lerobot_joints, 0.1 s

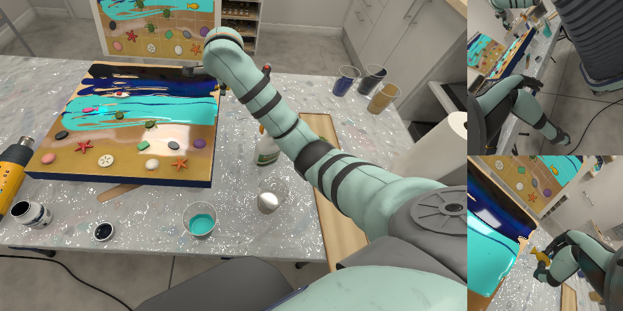R joints 45 23 -14 97 48 -131 99, 582 -240 192, 4 -3 -100, 83 -55 5, 6, tips 15 25 90, 15 51 91, 5 36 58. L joints -21 68 21 90 139 -99 -53, 271 518 101, -7 -3 -100, -41 91 0, 81, tips 13 16 100, 18 -95 101, 3 -95 102. Torso joints 257. Base. Head -25 50. Camera 118 -31 611, 49 -27 -83, -42 -91 5
{"right_j1.pos": 45.4, "right_j2.pos": 22.9, "right_j3.pos": -13.5, "right_j4.pos": 97.1, "right_j5.pos": 47.6, "right_j6.pos": -131.1, "right_j7.pos": 98.6, "right_grip.pos": 7, "right_thumb_x.pos": 14.6, "right_thumb_y.pos": 25.5, "right_thumb_z.pos": 89.9, "right_index_x.pos": 15.2, "right_index_y.pos": 51.1, "right_index_z.pos": 91.3, "right_middle_x.pos": 5.3, "right_middle_y.pos": 36.5, "right_middle_z.pos": 57.5, "left_j1.pos": -21.1, "left_j2.pos": 67.6, "left_j3.pos": 21.3, "left_j4.pos": 90.4, "left_j5.pos": 139.3, "left_j6.pos": -98.7, "left_j7.pos": -52.7, "left_grip.pos": 100, "left_thumb_x.pos": 13.1, "left_thumb_y.pos": 16.2, "left_thumb_z.pos": 100.1, "left_index_x.pos": 17.7, "left_index_y.pos": -95.1, "left_index_z.pos": 101.0, "left_middle_x.pos": 3.4, "left_middle_y.pos": -95.1, "left_middle_z.pos": 102.5, "t1.pos": 256.7, "forward.pos": 0.0, "left.pos": 0.0, "turn_left.pos": 0.0, "pan.pos": -24.9, "tilt.pos": 50.1}

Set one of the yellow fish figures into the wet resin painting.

{"right_j1.pos": 45.7, "right_j2.pos": 21.6, "right_j3.pos": -15.5, "right_j4.pos": 96.5, "right_j5.pos": 46.3, "right_j6.pos": -129.8, "right_j7.pos": 98.5, "right_grip.pos": 4, "right_thumb_x.pos": 14.8, "right_thumb_y.pos": 25.8, "right_thumb_z.pos": 90.0, "right_index_x.pos": 15.9, "right_index_y.pos": 49.4, "right_index_z.pos": 91.0, "right_middle_x.pos": 5.2, "right_middle_y.pos": 36.5, "right_middle_z.pos": 57.4, "left_j1.pos": -21.2, "left_j2.pos": 67.6, "left_j3.pos": 21.3, "left_j4.pos": 90.4, "left_j5.pos": 139.3, "left_j6.pos": -98.7, "left_j7.pos": -52.7, "left_grip.pos": 100, "left_thumb_x.pos": 12.8, "left_thumb_y.pos": 16.7, "left_thumb_z.pos": 99.8, "left_index_x.pos": 18.1, "left_index_y.pos": -95.0, "left_index_z.pos": 101.4, "left_middle_x.pos": 3.4, "left_middle_y.pos": -95.2, "left_middle_z.pos": 102.4, "t1.pos": 256.7, "forward.pos": -0.1, "left.pos": -0.2, "turn_left.pos": 0.0, "pan.pos": -24.8, "tilt.pos": 50.0}
